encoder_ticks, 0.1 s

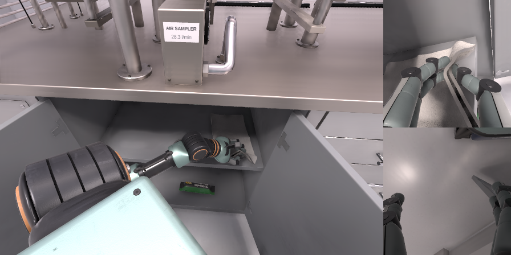R joints -13 0 126 0 -113 -90, 328 -237 348, 0 0 -100, 0 100 0, 126, tips 0 -75 146, 12 74 147, -12 74 147. L joints -12 32 121 31 -49 55, 534 284 457, 80 -22 -56, -54 -68 -50, 0, tips 0 12 147, 12 -4 148, -12 -6 147. Torso joints 255. Head 50 44. Camera 104 63 1021, 46 55 -70, 76 -64 0
1898,2048,3487,2047,758,1024,126,0,-75,146,12,74,147,-12,74,147,1913,2414,3429,2402,1492,2669,0,0,12,147,12,-4,148,-12,-6,147,255,2615,2549

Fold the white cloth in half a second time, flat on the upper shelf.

1898,2047,3487,2047,758,1024,126,0,-75,146,12,74,147,-12,74,147,1916,2417,3427,2409,1489,2671,0,0,-15,132,12,18,136,-12,14,137,255,2615,2550
